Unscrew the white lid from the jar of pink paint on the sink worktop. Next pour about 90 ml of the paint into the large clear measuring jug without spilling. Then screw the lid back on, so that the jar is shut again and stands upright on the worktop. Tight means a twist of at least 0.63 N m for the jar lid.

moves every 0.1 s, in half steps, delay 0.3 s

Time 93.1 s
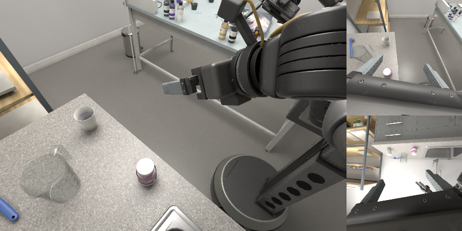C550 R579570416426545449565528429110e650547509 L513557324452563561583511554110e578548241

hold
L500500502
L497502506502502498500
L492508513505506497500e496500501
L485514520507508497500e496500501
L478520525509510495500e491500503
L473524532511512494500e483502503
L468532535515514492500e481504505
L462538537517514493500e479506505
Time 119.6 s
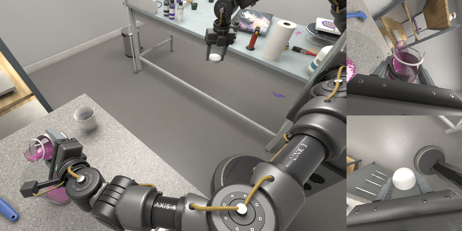C550 R552615433500600500600500504056e612524450 L418610318423518561531427561066e533580265

L497496491469500517500
L499498494480500511500
hold
hold
hold
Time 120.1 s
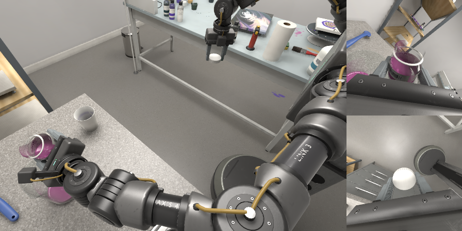C550 R552615433500600500600500504056e612524450 L417609316420522556540451577066e534579264

hold
hold
hold
hold
hold
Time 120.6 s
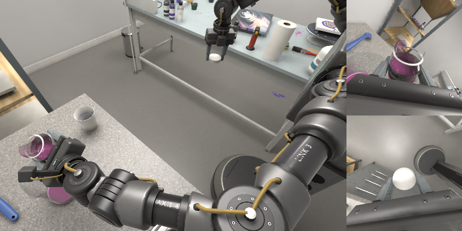C550 R552615433500600500600500504056e612524450 L417609316420523556540451577066e534579264

hold
hold
hold
hold
hold
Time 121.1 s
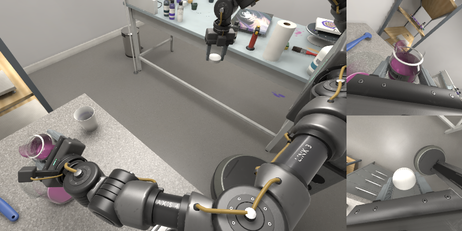C550 R552615433500600500600500504056e612524450 L417609316420523556540451577066e534579264

hold
hold
hold
hold
hold
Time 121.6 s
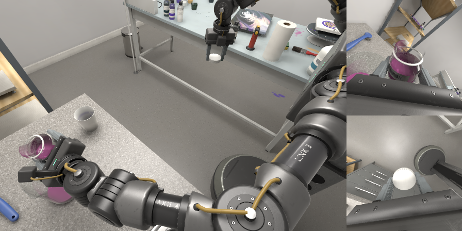C550 R552615433500600500600500504056e612524450 L417609316420523556540451577066e534579264

hold
hold
hold
L509498507
L518498515498500502500
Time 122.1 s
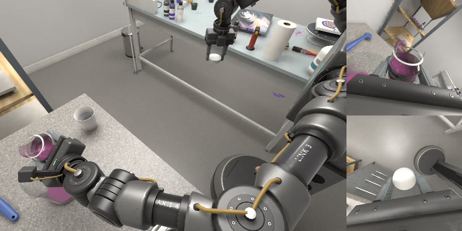C550 R552615433500600500600500504056e612524450 L417609316420523556540451577066e534579264

L530498527493500503500
L544498541487500506500
L560498558480500511500
L570498568474502514500
L577500575469506515500
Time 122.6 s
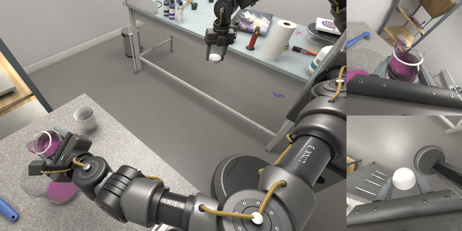C550 R552615433500600500600500504056e612524450 L422609321419523554541456580066e536577261

L579502577469508515500
L579506577469514515500
L579508577471518516500
L583512580475522516500
L584518582482524511500
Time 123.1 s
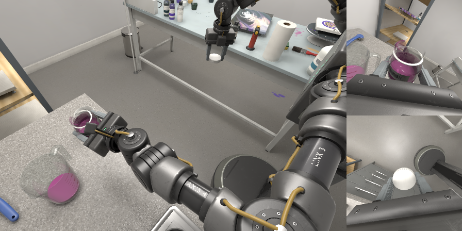C550 R552615433500600500600500504056e612524450 L442609339419526552549484585066e540574257

L586520586491524507500
L587524589498526502500
L588524585500526500500
L587524580502526500500
L585524580502524500500
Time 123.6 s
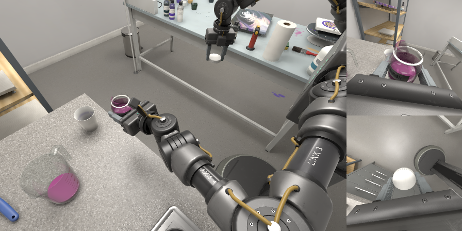C550 R552614433500600500600500504056e612524450 L464614360428526564567500575066e538576259

L584526582500524500500
L582524582500524500500e469526532
L582524582500526500500
L585520580500526500500
L589526579500526500500
